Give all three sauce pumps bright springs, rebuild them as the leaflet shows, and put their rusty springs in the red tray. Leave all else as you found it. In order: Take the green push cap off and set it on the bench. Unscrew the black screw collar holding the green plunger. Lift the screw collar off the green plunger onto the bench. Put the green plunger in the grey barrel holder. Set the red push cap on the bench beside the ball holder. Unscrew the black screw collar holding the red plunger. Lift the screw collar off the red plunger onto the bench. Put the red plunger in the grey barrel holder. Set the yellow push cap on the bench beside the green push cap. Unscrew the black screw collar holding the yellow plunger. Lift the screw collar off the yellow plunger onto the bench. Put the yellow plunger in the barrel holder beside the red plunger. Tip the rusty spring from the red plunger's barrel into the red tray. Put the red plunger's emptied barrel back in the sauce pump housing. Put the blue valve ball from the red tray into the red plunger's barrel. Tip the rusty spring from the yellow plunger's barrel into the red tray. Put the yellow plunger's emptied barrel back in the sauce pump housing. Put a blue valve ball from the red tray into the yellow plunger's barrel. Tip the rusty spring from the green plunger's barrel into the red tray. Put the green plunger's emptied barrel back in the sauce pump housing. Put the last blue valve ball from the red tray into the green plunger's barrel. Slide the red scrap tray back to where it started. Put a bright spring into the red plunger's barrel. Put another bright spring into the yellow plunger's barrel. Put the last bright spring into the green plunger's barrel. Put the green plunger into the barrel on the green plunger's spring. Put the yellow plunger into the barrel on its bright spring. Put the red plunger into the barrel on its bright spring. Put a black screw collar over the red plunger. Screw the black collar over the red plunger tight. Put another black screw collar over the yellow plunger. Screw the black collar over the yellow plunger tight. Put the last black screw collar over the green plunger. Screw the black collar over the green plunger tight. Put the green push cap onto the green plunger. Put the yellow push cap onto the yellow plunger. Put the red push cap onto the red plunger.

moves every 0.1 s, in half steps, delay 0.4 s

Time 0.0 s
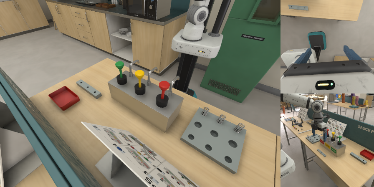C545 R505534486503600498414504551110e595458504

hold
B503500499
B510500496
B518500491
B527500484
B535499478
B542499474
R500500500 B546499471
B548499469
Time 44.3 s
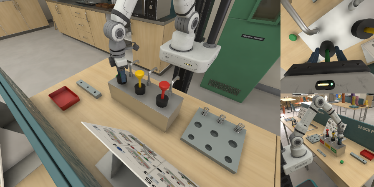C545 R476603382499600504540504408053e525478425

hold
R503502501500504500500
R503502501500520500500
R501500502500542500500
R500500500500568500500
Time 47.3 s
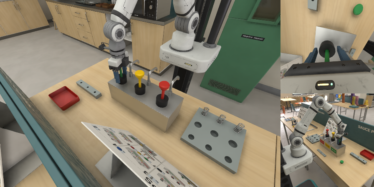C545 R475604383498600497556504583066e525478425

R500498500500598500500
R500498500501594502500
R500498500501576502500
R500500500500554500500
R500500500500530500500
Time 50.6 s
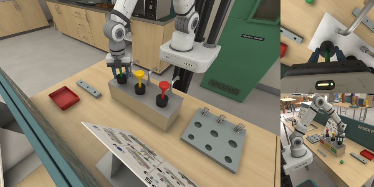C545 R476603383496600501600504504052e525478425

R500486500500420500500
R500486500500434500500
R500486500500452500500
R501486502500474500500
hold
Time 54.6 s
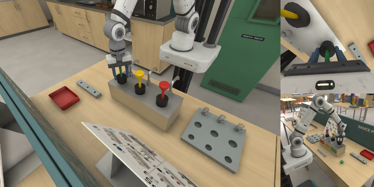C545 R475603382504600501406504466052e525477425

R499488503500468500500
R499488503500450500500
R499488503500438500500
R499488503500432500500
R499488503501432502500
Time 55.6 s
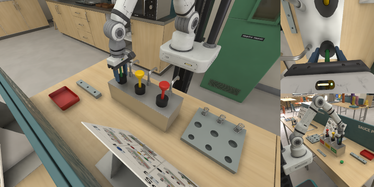C545 R476603382502600503451504413052e525478425

R499488503501484502500
R499488503501468502500
R499488503500450500500
R499488503500438500500
R499488503500432500500
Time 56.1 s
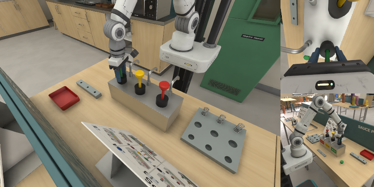C545 R476603382502600503464504407052e525478425

R499488503500432500500
R499488503500444500500
R498488501500460500500
R498488501500478500500
hold
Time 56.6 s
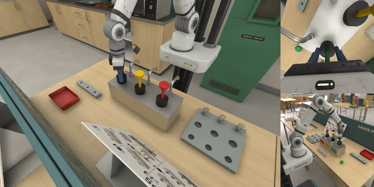C545 R476603382500600504509504401052e525478425

hold
R500494500
R500498500500498500515
hold
hold
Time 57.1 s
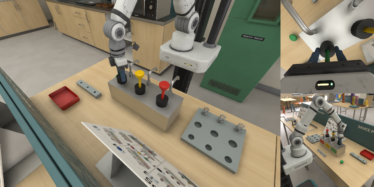C545 R476603382499600504540504408052e525478425

hold
R501502502500504500500
R501502502500522500500
R501500502500542500500
R500500500500566500500
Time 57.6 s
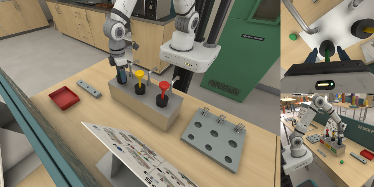C545 R476602382499600504541504409067e525478425

R500500500500588500500
R500500500500596500500
R501500502500596500500
R501498502500598500500
R500498500500598500500
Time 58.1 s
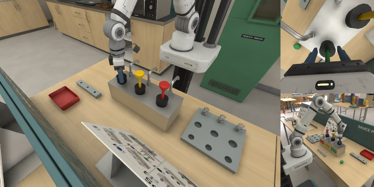C545 R476603382501600504493504400067e525478425

R500498500500598500500
R500500500500596500500
R500500500500596500500
R500500500502598499500
R500498500502598499500
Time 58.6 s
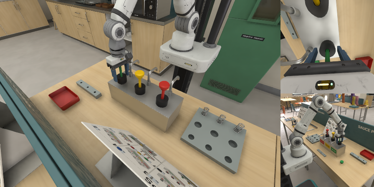C545 R475603382503600502417504445067e525477425

R500498500500598500500
R501498502500598500500
R501498502500596500500
R500500500500596500500
R500500500500598500500
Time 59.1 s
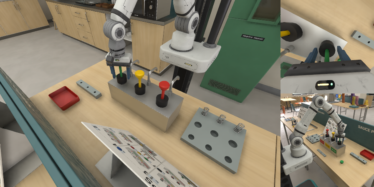C545 R475603382504600499403504524067e525478425

R500500500500598500500
R500498500500598500500
R500500500500596500500
R500500500500596500500
R500500500500598500500
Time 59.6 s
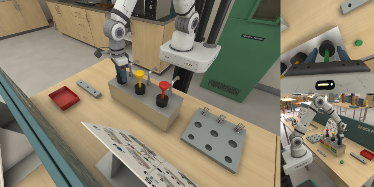C545 R474603383501600497468504595067e525478425

R500500500500598500500
R500500500500598500500
R500498500500598500500
R500498500500596500500
R500500500501596502500
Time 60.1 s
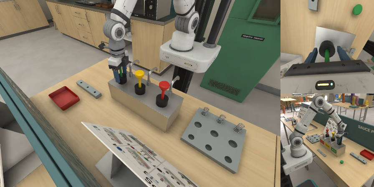C545 R475603383498600497556503583067e525478425

R500500500501598502500
R500500500500594500500
R501498502498576501500
R501498502500556500500
R500498500500530500500
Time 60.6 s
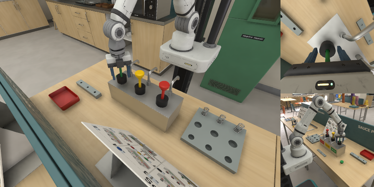C545 R475603383496600501600504506067e525478425

hold
hold
R501500502500500500460
R502500499500500500460
R500500500500500500460
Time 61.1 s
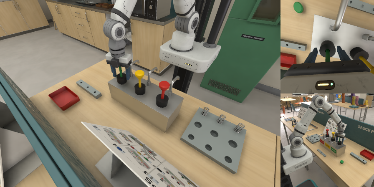C545 R475603383497600502593504464067e525478425

R500500500500500500460
R498500501500500500490
R498500501500500500490
R498500501500500500490
hold
hold
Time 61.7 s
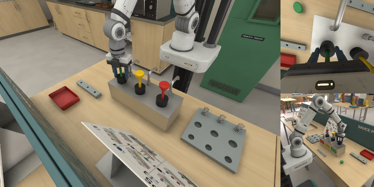C545 R476603383497600502593504463053e525478425

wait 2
R498492501
R500486500500498500500
R501486502500486500500
R501486502500470500500
R501486502500450500500
R501486502500436500500
R501486502500432500500
R501486502500434500500
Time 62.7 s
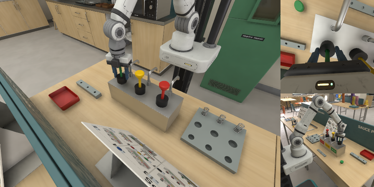C545 R476603383496600502596504474053e525477425

R501486502500446500500
R501488502500460500500
R501488502500478500500
hold
hold
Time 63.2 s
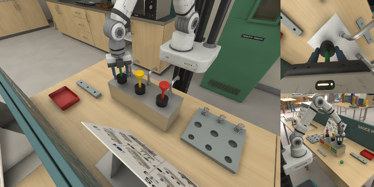C545 R475602383496600499596504527053e525477425

R501488502500486500500
R501488502500468500500
R501488502500450500500
R501488502500438500500
R501488502500432500500
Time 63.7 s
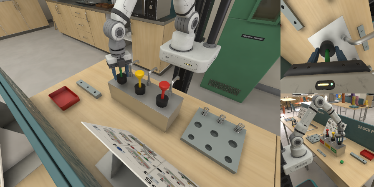C545 R475602383496600499590504544053e525477425

R501488502500434500500
R501488502500446500500
R501488502500460500500
R503488501500478500500
hold
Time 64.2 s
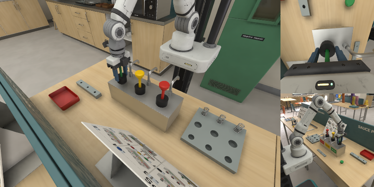C545 R475602383497600497558504581053e525477425

hold
R503488501500486500500
R503488501500470500500
R503488501500452500500
R503488501500438500500
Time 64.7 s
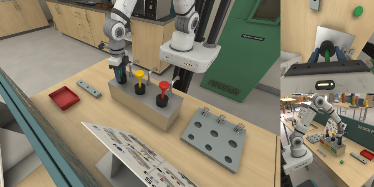C545 R475602383498600497536504593053e525477425

R503488501500432500500
R503488501500432500500
R501488502500444500500
R501488502500460500500
R501488502500480500500
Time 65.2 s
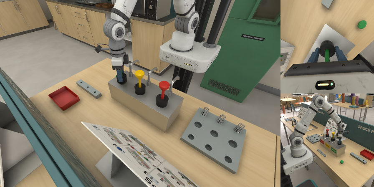C545 R474602383500600496490504599053e526477425

R501488502500494500500
hold
hold
R501490502500486500500
R501490502500468500500
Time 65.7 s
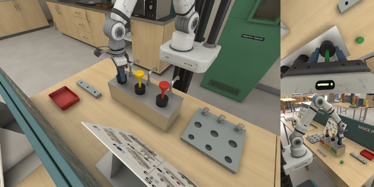C545 R474602383501600496460504592053e525477425

R501490502500450500500
R501490502500438500500
R501490502500432500500
R502490504500434500500
R502490504500446500500
R502490504500460500500
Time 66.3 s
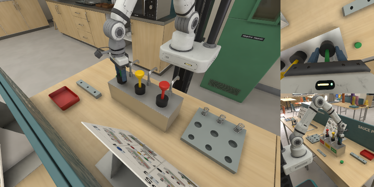C545 R474602382502600497436504577053e525477425

R502490504500478500500
hold
hold
R502490504500486500500
R502490504500470500500
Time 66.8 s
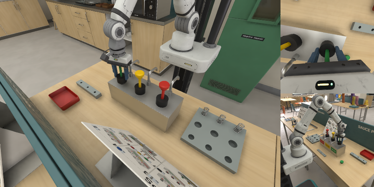C545 R475602382503600498407504537053e526477425

R502490504500452500500
R502490504500438500500
R502490504500432500500
R502490504500434500500
R502490504500444500500
